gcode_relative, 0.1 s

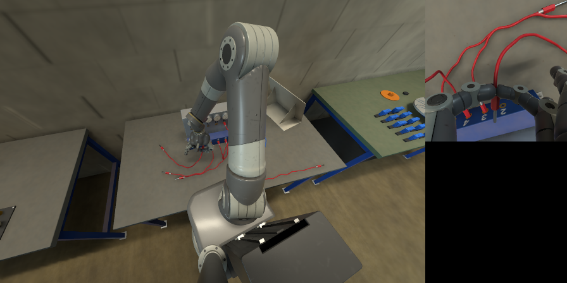R 433 11 930, -9 1 -100, 56 83 -4, 0, tips 0 -13 159, 30 95 176, 0 9 161, -30 95 176. Base. Head -24 56. Camera 4 128 1699, 51 -22 -83, -40 -91 0

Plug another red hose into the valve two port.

G91 G1 X1.1 Y-6.7 Z-21.0 A-0.3 B-0.2 C4.9 S0.0
